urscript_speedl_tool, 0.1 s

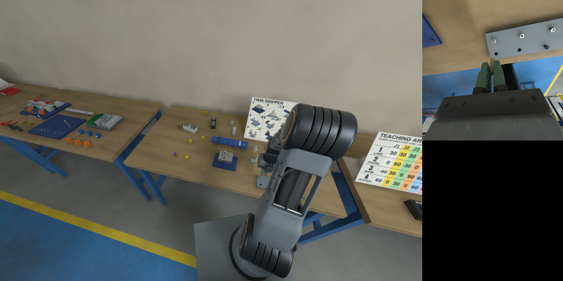R 281 640 400, 1 100 0, 97 0 -25, 8. Base. Head -10 46. Camera 763, 0 72 69, 100 0 0

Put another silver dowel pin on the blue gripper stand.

speedl(in_tool([0.068, -0.237, -0.053, 0.00, 0.00, 0.00]), a=5)
rq_move(254)
set_base([0.000, 0.000, 0.00])
set_head([0.00, 0.00])
